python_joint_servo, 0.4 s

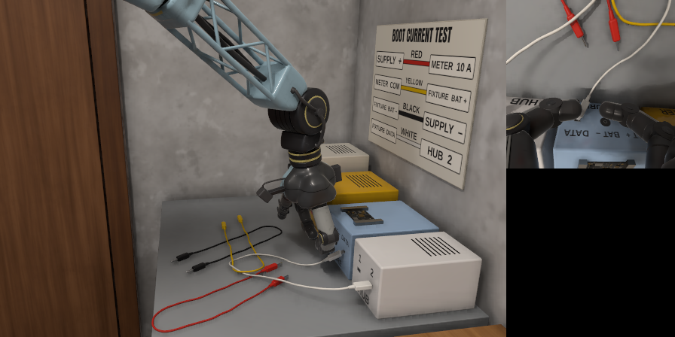R joints 9 51 13 77 -15 41 -65, 921 -11 868, 21 1 -98, 28 96 6, 21, tips 0 -23 158, 30 125 157, 0 21 160, -30 125 157. Torso joints 464. Camera 390 -631 1261, 50 82 -28, 85 -52 0
arm.servo_j([0.155, 0.896, 0.233, 1.347, -0.261, 0.718, -1.128])
arm.gripper.move(0.021)
arm.move_thumb(0.000, -0.023, 0.158)
arm.move_index(0.030, 0.125, 0.157)
arm.move_middle(0.000, 0.021, 0.160)
arm.move_ring(-0.030, 0.125, 0.157)
torso.move(0.464)

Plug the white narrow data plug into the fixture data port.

arm.servo_j([0.167, 0.948, 0.247, 1.328, -0.263, 0.672, -1.157])
arm.move_index(0.030, 0.124, 0.157)
